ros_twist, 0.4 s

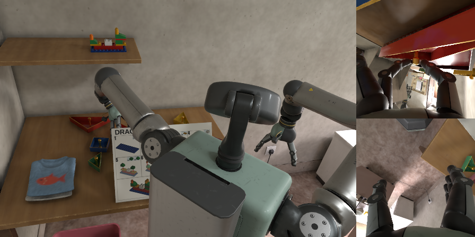R 484 -26 217, 0 0 -100, 0 100 0, 126, tips 0 -75 145, 23 74 147, 0 74 147, -23 74 147. L 319 655 72, 8 -69 -72, 95 26 -15, 21, tips 0 20 145, 23 -102 129, 0 -19 147, -23 -103 129. Base. Camera -481 -192 929, 69 47 -55, 61 -79 8

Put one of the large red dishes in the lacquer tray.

right_twist: {linear: {x: 0.000, y: 0.000, z: 0.000}, angular: {x: 0.00, y: 0.00, z: 0.00}}
right_gripper: {position: 0.126}
right_thumb: {thumb_x: 0.000, thumb_y: 0.000, thumb_z: 0.000}
right_index: {index_x: 0.000, index_y: 0.000, index_z: 0.000}
right_middle: {middle_x: 0.000, middle_y: 0.000, middle_z: 0.000}
right_ring: {ring_x: 0.000, ring_y: 0.000, ring_z: 0.000}
left_twist: {linear: {x: 0.000, y: 0.002, z: -0.003}, angular: {x: 0.00, y: 0.00, z: 0.00}}
left_gripper: {position: 0.000}
left_thumb: {thumb_x: 0.000, thumb_y: -0.012, thumb_z: 0.000}
left_index: {index_x: 0.000, index_y: 0.001, index_z: 0.002}
left_middle: {middle_x: 0.000, middle_y: 0.013, middle_z: 0.000}
left_ring: {ring_x: 0.000, ring_y: 0.000, ring_z: 0.000}
cmd_vel: {linear: {x: 0.000, y: 0.000}, angular: {z: 0.000}}
